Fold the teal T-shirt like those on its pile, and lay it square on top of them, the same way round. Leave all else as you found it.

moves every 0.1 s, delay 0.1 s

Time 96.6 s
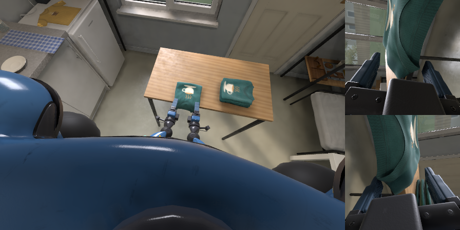C569 R542698342517520596502402520084e565652220 L508699350526521594495598480084e436652248

R501498506 L502498505
R500497501500500500486 L501497501500500500486
R500496498 L500496499
R500496498500500500492 L500496499500500500492
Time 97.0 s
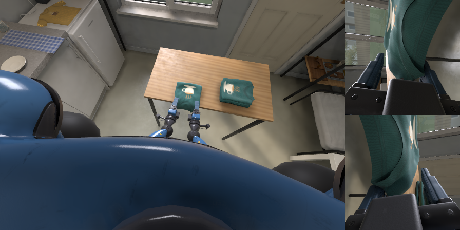C569 R542698344517520596502402520070e563652222 L508698351526521594495598479070e438652249

R500496499 L500496499
R500496499500500500492 L500497499500500500492
R500497499 L500497499
R499497499500500500492 L500496499500500500492
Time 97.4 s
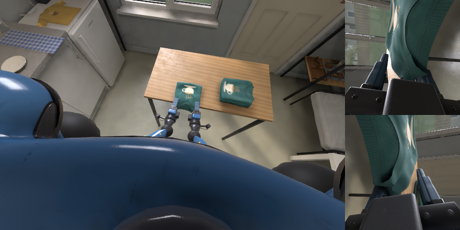C569 R542696344517521596502402520054e564652221 L508697351526521594495598479054e437652248

R499496499 L500496499
R500497499
L499499499
hold
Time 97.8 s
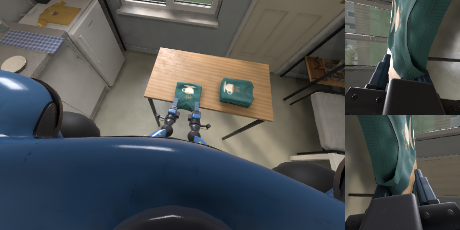C569 R542695343517521596502402520046e564652220 L508695351526521594495598479046e437652248

hold
R500499500500500500492 L500500500500500500492
R500499499
hold
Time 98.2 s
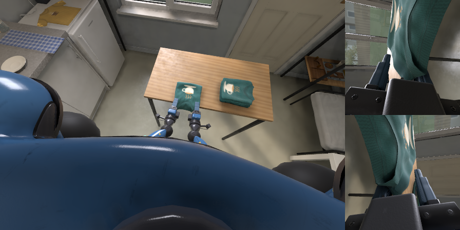C569 R542695343517521596502402520046e564652220 L508695351526521594495598479046e436652248

hold
hold
L500499500
R500500500500500500492 L500499500500500500492
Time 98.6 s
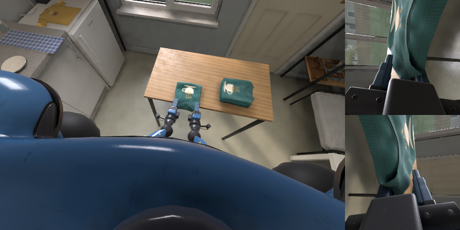C569 R542695343517521596502402520038e564652220 L508695351526521594495598479038e436652248

R500501499 L500501499
R499502499500500500492 L500502498500500500492
R499502499 L500503499
R500503499500500500492 L500503499500500500492
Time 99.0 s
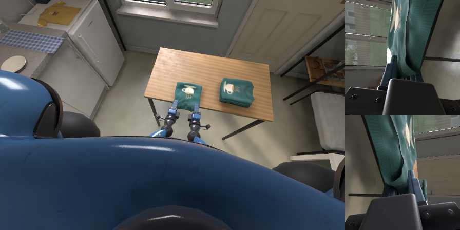C569 R542695343517521596502402520022e565652220 L508696350526521594495598479022e436652248

R500504499 L499503499
R500503500500500500494 L499503499500500500494
R500502500 L499503500
R500502499 L500502500
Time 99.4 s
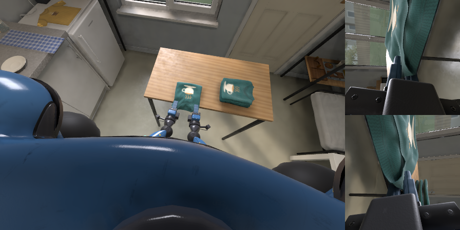C569 R542697342517521596502402520009e564652220 L508697350526521594495598479009e436652248

hold
R500501500500500500497
L500501500500500500495
L500501500500500500495
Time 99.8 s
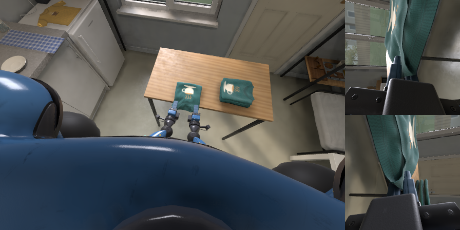C569 R542697342517520597502402520009e564652221 L508697350526521594495598480008e437652248

hold
hold
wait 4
R500495500498500500500 L499496499498500501500
R500489500497500501500 L500491499497500501500
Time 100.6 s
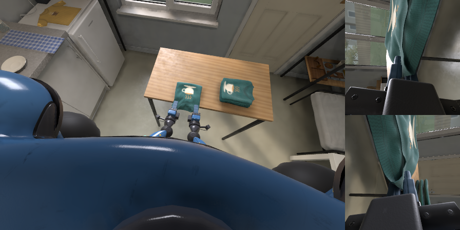C569 R542697342517521596502402521009e564652221 L508697350526521594495598480008e437652248

R500486500497500501500 L500486500496500501500
R500484499496500500500 L501483501496500501500
R500482500496500500500 L501482502496500501500
R500482501496501501500 L500481502496500501500
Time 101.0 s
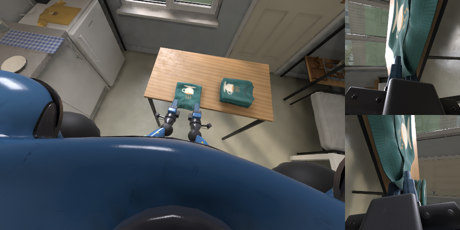C569 R542690342516527595503404526009e566651218 L508691350526527593493596473008e435651246

R501481503494501501500 L500480503495500502500
R501480505493500501500 L501479505494500502500
R501479507493500502500 L502479506493500502500
R502479509492500502500 L502480507492500502500
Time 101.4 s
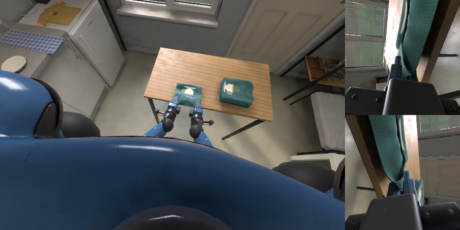C569 R542682344516535592505406535009e565651217 L508682352525536590491593465008e435651245

R502479511492500501500 L502480510492500502500
R502479513492500501500 L502479512491500503500
R503479513491500501500 L502478513491500503500
R503478514491500502500 L503478514491500502500
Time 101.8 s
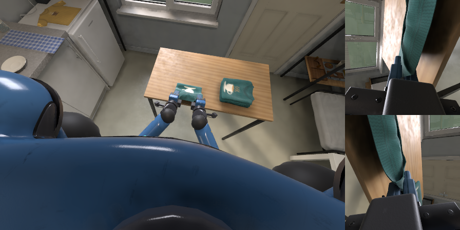C569 R543673349516547587507412546008e562652222 L509673356524548584488588454008e439652248

R503478514492500502500 L503478515492500502500
R504478514493500501500 L503478516493500502500
R504479515493500501500 L503479517494500502500
R503479517493500501500 L503480518494500502500
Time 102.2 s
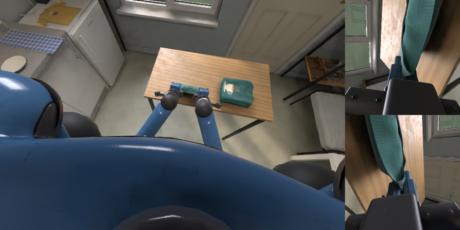C569 R545663355514557581509418557008e558654232 L511664363522558578485582444008e448654256

R503479517493501501500 L503480516493500502500
R503478515494501501500 L503479514493500502500
R503478513495500501500 L503479512494500502500
R502478511495500501500 L502478510496499502500
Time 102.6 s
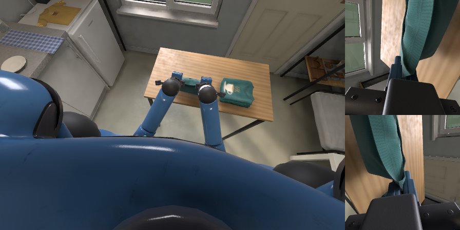C569 R546655361514564575510423563008e554653247 L512656369521565573483576437008e457653268

R501478508496500500500 L502478508497499501500
R501478506497500500500 L502478506497500501500
R501479505497500501500 L501479505497500501500
R501479504 L501479505497500500500
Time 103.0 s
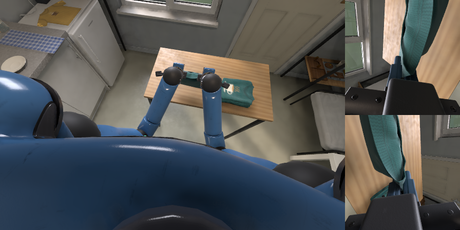C569 R547644365513569571511428568008e552651259 L513645373519570569481572433008e463651278

R500480503498500500500 L502480504498500500500
R500482503498500500500 L501481503498500501500
R500483503498500500500 L500483502498500501500
R501485502 L500486501
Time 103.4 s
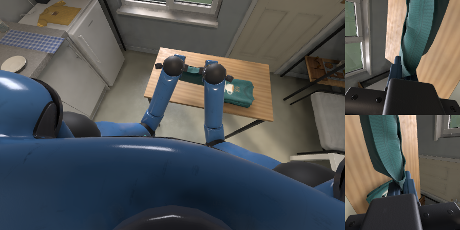C569 R547636367512571569511430570008e551648267 L513637375519572567481570431008e468648285

L500492500499500500500
R500497499
hold
hold
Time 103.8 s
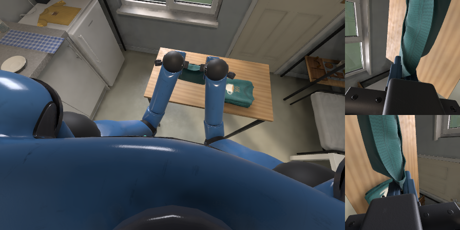C569 R547633367512571569511430571008e550647271 L513634375519572566481569430008e470647288

R500500500
hold
hold
hold
hold
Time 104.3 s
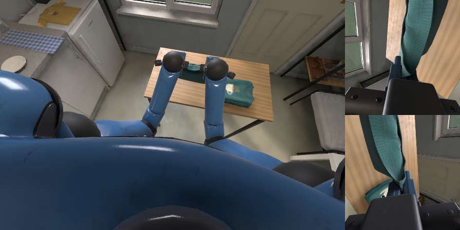C569 R547633367512571569511430571008e550647271 L513634375519572566481569430008e470647288

hold
hold
L500500500 B499497502
B498494504
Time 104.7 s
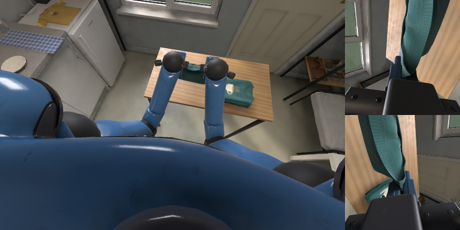C569 R547633367512571569511430571008e550647271 L513634375519572566481569430008e470647288

B498491506
B498488507
B497485510
B496482512
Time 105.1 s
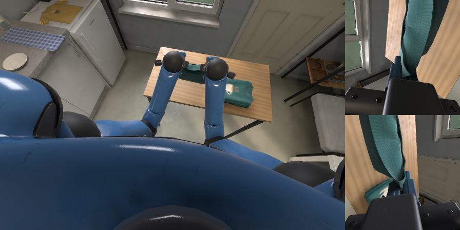C569 R547633367512571569511430571008e550647271 L514634375519572566481569430008e470647289

B496479514
B496476516
B495473518
B494470519
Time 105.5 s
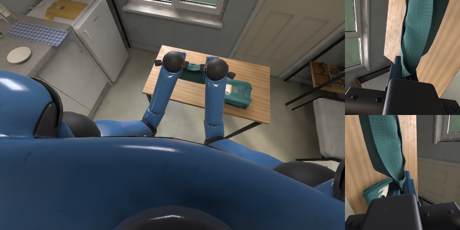C569 R547633367512571569511430571008e549647271 L514634375519572566481569430008e470647289

B494467521
B493465523
B493463525
B493460526
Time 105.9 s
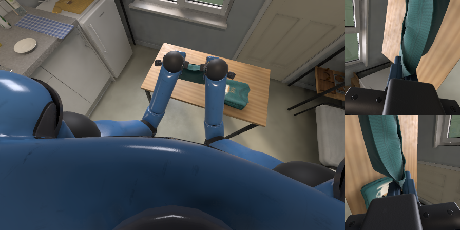C569 R547633367512571569511430571008e549647271 L513634375519572566481569430008e469647290

B493458527
B492456529
B491453531
B491451532
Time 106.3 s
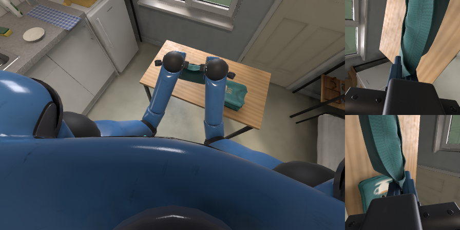C569 R547633367512571569511430571008e548647271 L513634375519572566481569430008e469647290

B491450533
B491448534
R500500501499500500500 B490446535
B490445536
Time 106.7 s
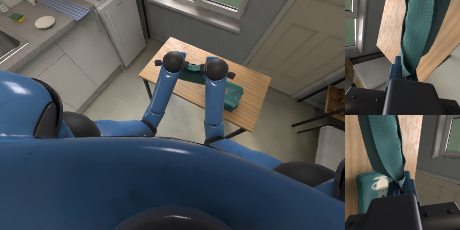C569 R547633367513572569511430571008e548647272 L514634375519572566481569430008e468647290

B491445536
B491443537
R500500500 B490442538
B489442539
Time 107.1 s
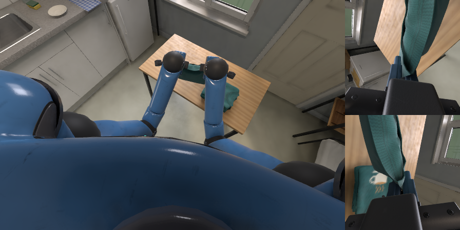C569 R547633367513572568511431571008e548647272 L513634375519572566481569430008e468647290

B490441539
B490440539
B490440539
B489441539
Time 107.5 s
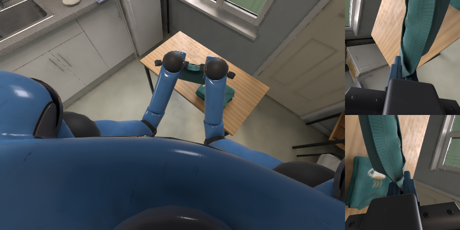C569 R547633367513572568511431571008e548647272 L513634375519572566481569430008e468647291

B490441539
B490440539
B490441538
B490442538
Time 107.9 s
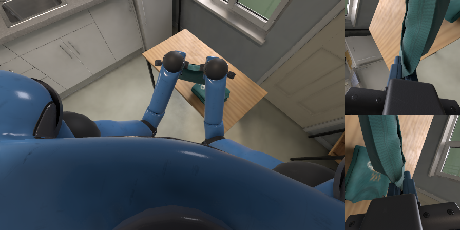C569 R547633367513572568511431571008e548647272 L513634375519572566481569430008e468647291

B490443537
B490444537
B490445536
B490446535
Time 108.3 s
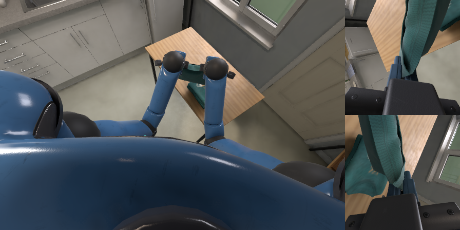C569 R547633367512572568511431571008e548647272 L513634375519572566481569430008e468647290

B491447534
B491450533
B491451533
B491453531
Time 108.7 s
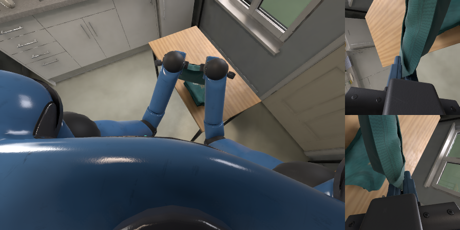C569 R547633367512572568511431571008e548647272 L513634375519572566481569430008e468647290

B492454530
B492457528
B493459527
B493462525
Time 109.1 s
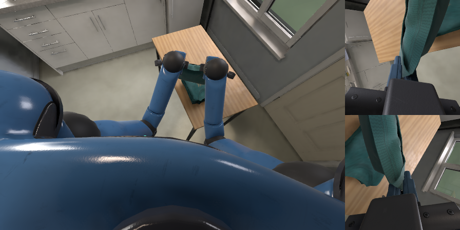C569 R547633367512572568511431571008e548647272 L513634375519572566481569430008e468647290

B493464523
B494467522
B494469521
B495472518
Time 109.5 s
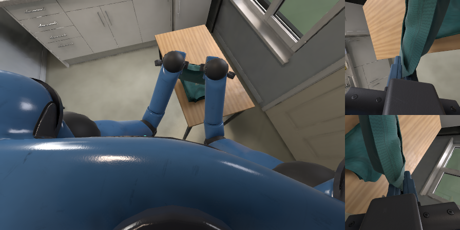C569 R547633367512572568511431571008e549647272 L513634375519572566481569430008e469647290

B495475516
B496478515
B496481513
B497484510
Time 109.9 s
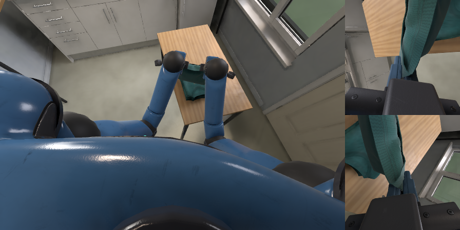C569 R547633367512572568511431571008e549647272 L513634375519573566481569430008e469647289

B497487508
B498490507
B498493505
B499496502
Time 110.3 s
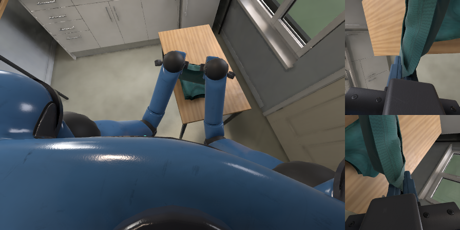C569 R547633367512572568511431571008e549647271 L513634375519572566481569430008e470647289

hold
hold
hold
hold
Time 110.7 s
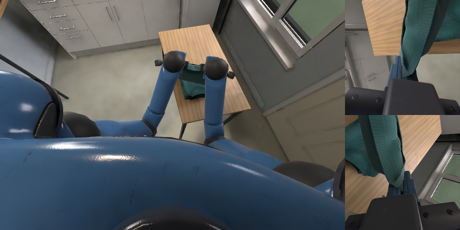C569 R547633367512572568511431571008e550647271 L513634375519573566481569430008e470647288

hold
hold
hold
hold
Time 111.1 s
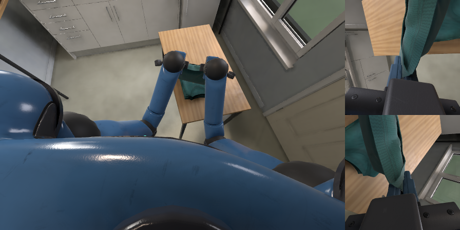C569 R547633367512572568511431571008e550647271 L513634375519573566481569430008e470647289

hold
R501500507500498500500 L501499504500498500500
R503501515500496500500 L502499509500496500500
R504501519500495500500 L503500512500495500500
R504501520500494500500 L503500513500495500500
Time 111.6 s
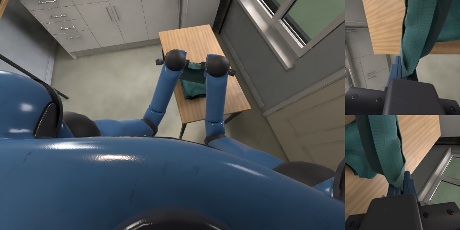C569 R548633372510572569509431571008e551646273 L514634378516573567483569429008e471646290

R505501521500494500500 L502500514500494500500
R505500521500494500500 L502500514500493500500
R504500522500493500500 L503501513500493500500
R503501522500493500500 L504502513500493500500
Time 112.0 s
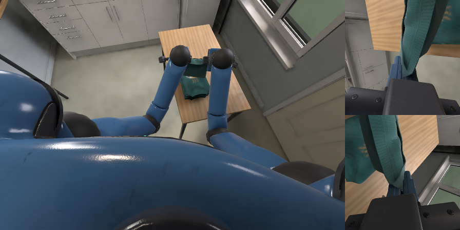C569 R550634381503572569502431572008e553643279 L515634384510573568490569428008e474644294

R504502523500493500500 L503502514500493499500
R504503523500493499500 L503502515500493499500
R503503521500494499500 L503503515500493500500
R501503520500494500500 L504503514501494500500
